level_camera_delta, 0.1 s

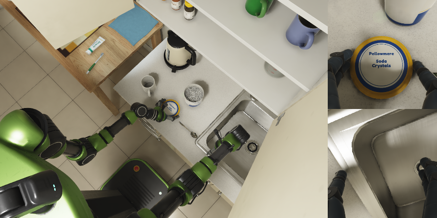R 218 1455 220, 2 100 9, 86 -6 51, 126, tips 0 -75 146, 12 74 147, -12 74 147. L -56 1471 442, 47 74 48, 67 6 -74, 109, tips 0 64 145, 12 -60 147, -12 -66 146. Camera 1489, -6 96 29, 100 6 0

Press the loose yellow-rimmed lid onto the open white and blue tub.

R500500500500500500500 L500502501500500500453t500470503i500520503m500527504
